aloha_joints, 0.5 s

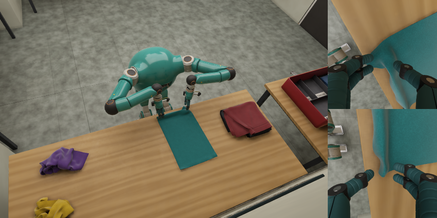R joints 124 69 -61 138 99 -94 99, 389 -111 857, 21 5 -98, 98 -1 21, 35, tips 0 -24 145, 12 28 147, -12 28 146. L joints 128 71 -66 138 99 -90 -108, 391 113 857, 22 -5 -98, 87 -43 22, 36, tips 0 29 146, 12 -24 147, -12 -24 147. Torso joints 279. Base. Camera 1103 -476 2130, -48 27 -83, 37 92 8
[2.234, 1.233, -1.148, 2.414, 1.730, -1.579, -1.888, 0.28, 0.000, 0.029, 0.146, 0.012, -0.024, 0.147, -0.012, -0.024, 0.147, 2.169, 1.202, -1.066, 2.413, 1.725, -1.635, 1.733, 0.27, 0.000, -0.024, 0.145, 0.012, 0.028, 0.147, -0.012, 0.028, 0.146, 0.279, 0.000, 0.000, 0.000]

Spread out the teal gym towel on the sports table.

[2.242, 1.320, -1.084, 2.357, 1.857, -1.570, -1.888, 0.36, 0.000, 0.032, 0.146, 0.012, -0.030, 0.146, -0.012, -0.031, 0.146, 2.150, 1.285, -0.968, 2.375, 1.824, -1.623, 1.348, 0.36, 0.000, -0.032, 0.145, 0.012, 0.031, 0.146, -0.012, 0.030, 0.146, 0.279, 0.000, 0.000, 0.000]
